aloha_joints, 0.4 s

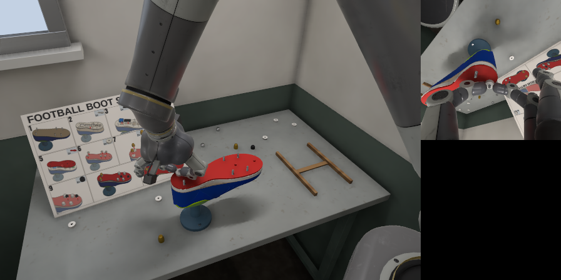R joints -14 29 -18 117 -29 31 -7, 574 -103 174, 15 -32 -94, 96 28 5, 10, tips 0 -20 158, 30 95 176, 0 13 160, -30 99 175. Torso joints 806. Base. Camera 190 271 656, 48 -65 -59, -81 -59 -2
[-0.241, 0.512, -0.320, 2.045, -0.506, 0.545, -0.128, 0.07, 0.000, -0.020, 0.158, 0.030, 0.095, 0.176, 0.000, 0.013, 0.160, -0.030, 0.099, 0.175, 0.806, 0.000, 0.000, 0.000]

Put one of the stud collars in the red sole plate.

[-0.241, 0.519, -0.320, 2.046, -0.504, 0.536, -0.122, 0.00, 0.000, -0.016, 0.156, 0.030, 0.095, 0.176, 0.000, 0.007, 0.157, -0.030, 0.098, 0.175, 0.806, 0.000, 0.000, 0.000]
